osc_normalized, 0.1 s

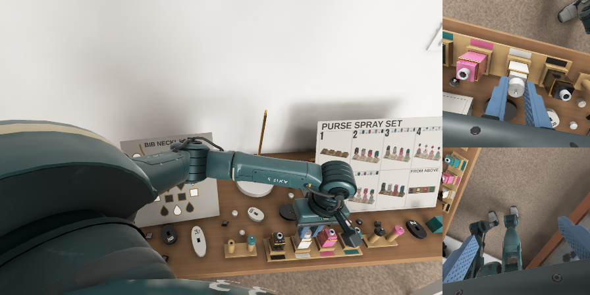R 373 -242 413, 0 0 -100, 0 -100 0, 110. L 438 66 92, 0 0 -100, -72 69 0, 21. Base. Head 42 42. Camera 91 56 624, 55 50 -67, 67 -74 0

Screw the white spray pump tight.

[0.000, 0.000, 0.000, 0.000, 0.000, 0.000, -1.00, 0.000, 0.000, 0.000, 0.000, 0.000, -0.053, 1.00, 0.000, 0.000, 0.000, 0.000, 0.000]
